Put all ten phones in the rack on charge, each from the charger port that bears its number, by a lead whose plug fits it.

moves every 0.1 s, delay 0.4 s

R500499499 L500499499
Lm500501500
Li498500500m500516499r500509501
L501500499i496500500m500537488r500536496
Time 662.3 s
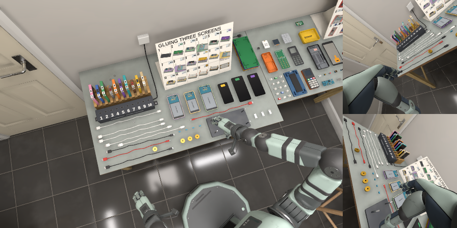C574 R566762306500600500433500574081t513490603i518589604m503589605r489590602e627666262 L482757226500600500567500426081t513510603i518411604m503411605r489410602e531660168

Li496500500m501547468r502553473
Li497500500m502535463r502543457
Lm501515474r502520463
hold
Lm500501495r500501494
Lm500500496r500499496
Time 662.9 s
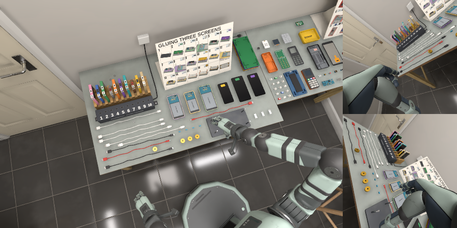C574 R565762306500600500433500574081t513490603i518589604m503589605r489590602e627666262 L482758226500600500567500426064t513510603i514411604m504456584r490458587e531660168

Rm500499500
Ri498500500m500484499r500491501 Lr500499498
Ri496500500m500463488r500464495
Ri496500500m501453468r502447473
Ri497500500m502465463r502458456
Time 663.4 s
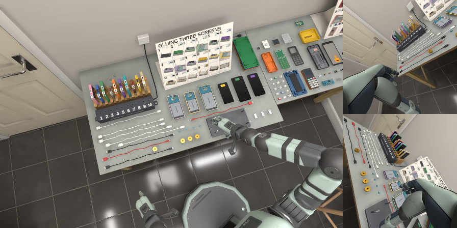C574 R565762306500600500433500574081t513490603i518589604m503589605r489590602e627666262 L482758226500600500567500426061t513511603i513411604m505464563r491467557e531660168

Rm501485474
hold
Rm500499495r500499494
Rm500500496r500500496
hold
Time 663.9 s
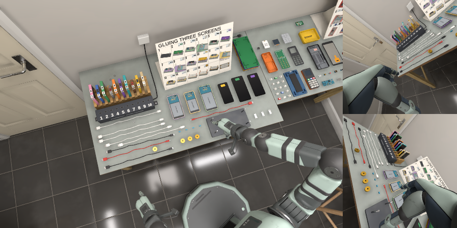C574 R565762306500600500433500574061t513490603i513589604m505537569r491534563e627666262 L482758226500600500567500426061t513511603i513411604m505463563r491466556e531660168

hold
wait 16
B501502498
B505508494
B511516488
B517525482
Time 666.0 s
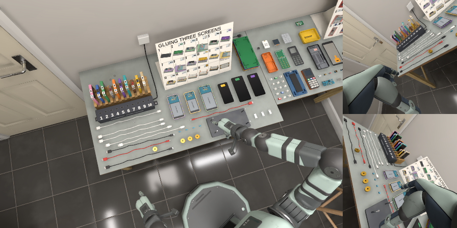C574 R565762306500600500433500574061t513489603i513589604m505537563r491534556e627666262 L482758226500600500567500426061t513511603i513411604m505463563r491466556e531660168

B522532476
B527539471
B532545466
B535550462
B538554459
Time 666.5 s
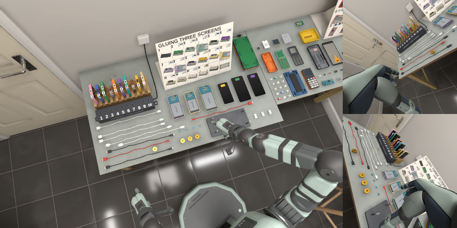C574 R561763306500600500436500577061t513489603i513589604m505537563r491534556e620666259 L473757231500600500563500422061t513511603i513411604m505463563r491466556e519660170

B540557457
B542559456
B542559456
B542558456
B540556457
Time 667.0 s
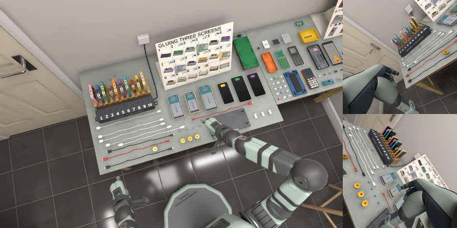C574 R549762307500600500446500584061t513489603i513589604m505537563r491534556e604666254 L453757243500600500553500415061t513511603i513411604m505463563r491466556e494660176

R502500499 B538553459
B535549462
B530544467
B526538472
B521531477
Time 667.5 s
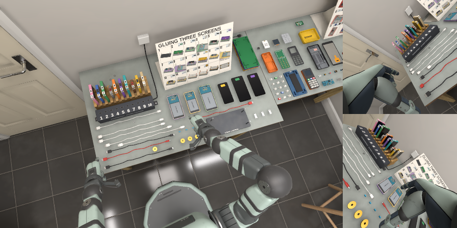C574 R533762311500600500460500592061t513489603i513589604m505537563r491534556e580666249 L428758262500600500539500408061t513511603i513411604m505463563r491466556e459660190

B516523483
B510515489
hold
hold
hold
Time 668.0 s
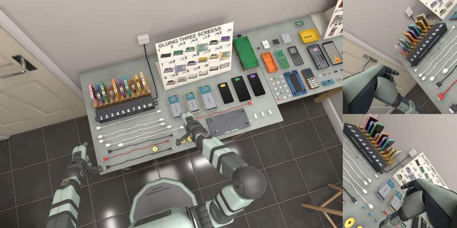C574 R522762314500600500471500596061t513489603i513589604m505537563r491534556e560666248 L412758278500600500529500404061t513511603i513411604m505463563r491466556e432660204

R498504499500500499500t500503501i500497501 L502504501500500501500t500497501i500502501 B500500500
R492510501501500498500t500508502i500493502m500500499r500500499 L501512504t500492502i500508502m500500499r500500499
R487516502501500497500t500501500i500499500 L502520507499500502500t500499500i500501500
R485520502501499496500t500502500i500499500 L504524508499499503500t500498500i500501500
R485524502502499496500t500503500i500497500 L508528509499499504500t500497500i500501499
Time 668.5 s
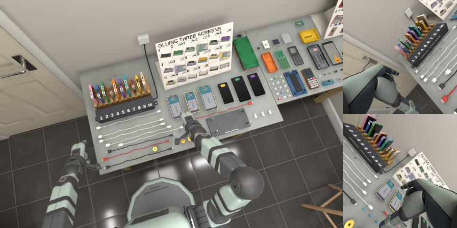C574 R523762314500600500471500596061t513489603i513589604m505537563r491534556e559666248 L413757279500600500528500404061t513511603i513411604m505463563r491466556e431660205

R484526502502499495500t500508500i500492500m500500501 L508530509499499504500t500492500i500504499m500500501
R483527502502500495500t500510500i500490500 L508531510499500504500t500490500i500506499
R482528502502500495500t500510500i500490500 L507530511499500504500t500490500i500506499
R484526501502499495500t500510500i500490500 L506528510499499504500t500490500i500507499
R486523500502499496500t500511500i500490500 L507525509500499504500t500489500i500508500
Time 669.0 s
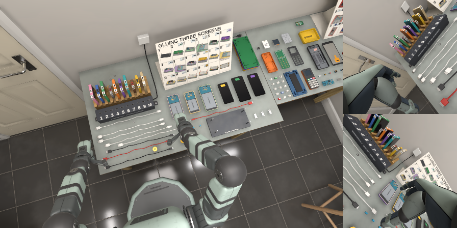C574 R516773316506600502471500596051t513496604i513582605m505537562r491534555e549669256 L414769283495600498529500404050t513504604i513420607m505463562r491466555e433664217

R490516500501500497500t500511500i500489500 L507520507500500503500t500490500i500510500
R492511500501500498500t500510500i500489500 L505514504500500502500t500490500i500510500e500513515
Rt500508500i500490500 L502507502t500499500i500503500
R498501499t500507500i500496500 Lt501487497i501515496m500500498r500500499
Rt500503500i500497500 Lt500501500i500503500m501500500r500500501
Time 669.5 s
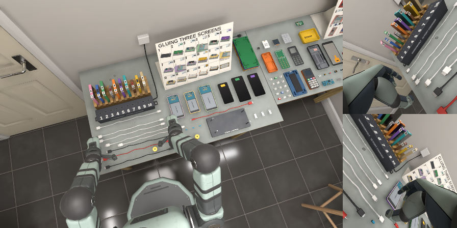C574 R507787317515599505470500595024t513514605i513564605m505537563r491534555e530677266 L418785289488599496530500405026t513487604i513433606m505463563r491466555e440675235

Rt500502500 Lt499498500i499502500r500500501
Rt501509497i501489497m500500498r500500499 Lt500493499i500506499m500500499r501500500
Rt500501500i500499500m501500500r500500501 Lt502477492i503522492m500500497r500500497
Rt500504499i500496499r501500500 Lt500501501i500498501m499500500r501500500
Rt500511497i501491497m500500498r500501498 Lm500500502r500500501
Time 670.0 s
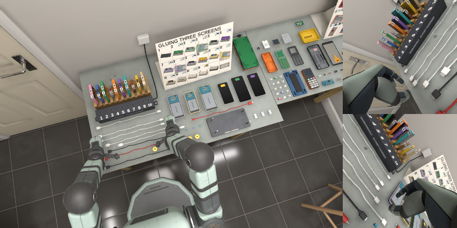C574 R506788317516599506470500595011t513522605i513556605m505537563r491534555e528679267 L418787290487599496530500405014t513480604i513443605m506463562r491466556e439677236

Rt499498501i499503501m499500500r500501500 Lm500500502
Rr500500501
Rm500500501 Lt500502500
hold
hold
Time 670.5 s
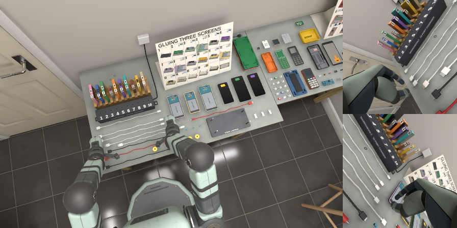C574 R506788317516599506470500595000t513531603i514546603m505537561r492534554e528679267 L418787290487599496530500405011t513477605i513444605m505463562r492466555e439677236

R500499498 L500499498
hold
hold
hold
L502502501499500502500e501504503
L504504502499500504500e503506506
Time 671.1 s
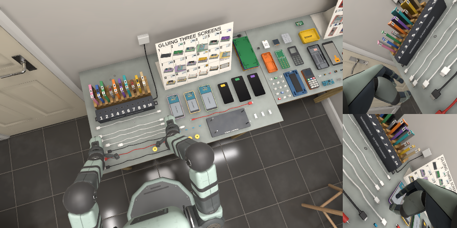C574 R506788317516599506470500595009t512524605i513554606m505537562r492534556e528679267 L418787290487599496530500405013t513479605i513443606m505463562r492466555e439676236

L507507503498500506500
L508509505498501508500t500499500e513513513
L509513506497501510500e511518515
L508516505497501511500i500501500e509521517
L506517503497500511500e509522517
L505516503497501511500e509523517
